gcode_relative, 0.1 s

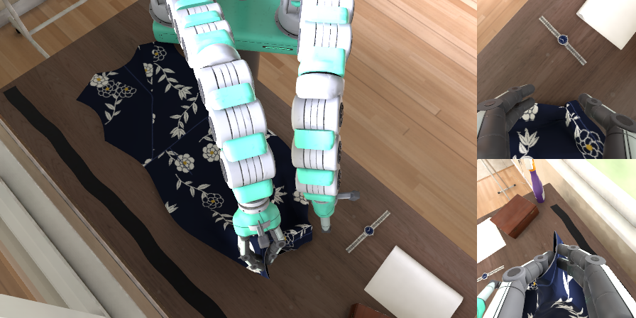R 897 142 1033, 52 22 -82, 36 -93 -2, 0, tips 0 -10 146, 12 7 147, -12 5 146. L 719 312 863, -2 30 -96, 100 1 -1, 67, tips 0 42 145, 12 -41 146, -12 -41 147. Camera 1065 94 1878, -42 -3 -91, -11 99 2

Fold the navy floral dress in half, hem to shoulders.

T2 G91 G1 X5.0 Y1.0 Z-1.0 A-1.1 B-1.1 C3.0 S66.8
